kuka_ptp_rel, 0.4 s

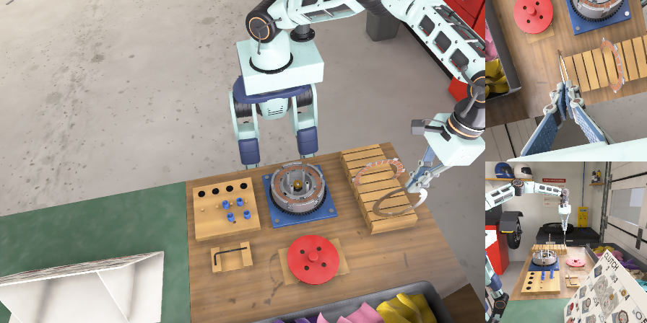R joints -49 62 -52 53 30 84 101, 608 238 195, 1 -26 -97, -100 -1 0, 1. Torso joints 430. Base. Camera 1023 -134 903, -63 -2 -77, 13 98 -13

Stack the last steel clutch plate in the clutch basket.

PTP_REL {A1 4.01, A2 -1.22, A3 -1.18, A4 -9.11, A5 -0.21, A6 8.30, A7 -0.30}
GRIP(0.0)
